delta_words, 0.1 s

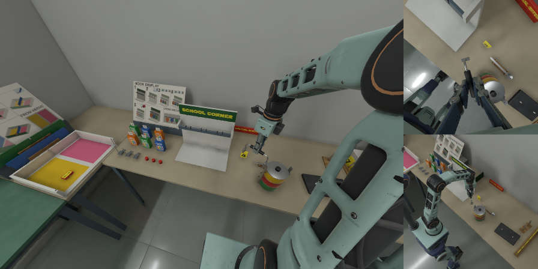R 260 475 409, 0 100 0, 73 0 68, 14. Base. Camera 739, 0 69 73, 100 0 0

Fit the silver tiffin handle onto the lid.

R right 45 up 3 near 13 ccw 15 close 7 B500500500
